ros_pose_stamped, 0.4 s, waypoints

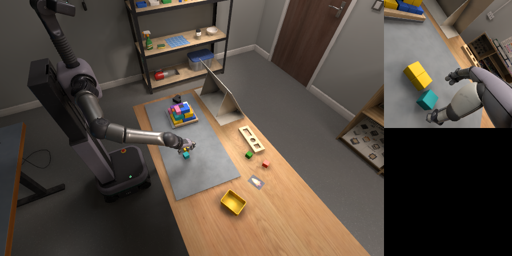R 464 -510 900, 0 0 -100, 99 12 0, 67, tips 12 -1 105, 20 79 105, 6 79 105, -8 34 55. Base. Camera 248 -1102 1820, 26 60 -76, 91 -41 -1
pose: {position: {x: 0.4637, y: -0.5096, z: 0.9005}, orientation: {x: -0.664, y: -0.748, z: 0.001, w: 0.002}}
gripper: {position: 0.0667}
thumb: {thumb_x: 0.0121, thumb_y: -0.0005, thumb_z: 0.1045}
index: {index_x: 0.0199, index_y: 0.0785, index_z: 0.1054}
middle: {middle_x: 0.0058, middle_y: 0.0791, middle_z: 0.1052}
ring: {ring_x: -0.0082, ring_y: 0.0338, ring_z: 0.0553}
base: {forward: 0.0000, left: 0.0000, turn_left: 0.000}

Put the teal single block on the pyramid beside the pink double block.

pose: {position: {x: 0.4616, y: -0.5113, z: 0.8834}, orientation: {x: -0.664, y: -0.748, z: 0.003, w: -0.003}}
gripper: {position: 0.0474}
thumb: {thumb_x: 0.0129, thumb_y: 0.0078, thumb_z: 0.1047}
index: {index_x: 0.0199, index_y: 0.0705, index_z: 0.1055}
middle: {middle_x: 0.0050, middle_y: 0.0713, middle_z: 0.1053}
ring: {ring_x: -0.0082, ring_y: 0.0338, ring_z: 0.0554}
base: {forward: 0.0000, left: -0.0002, turn_left: 0.000}
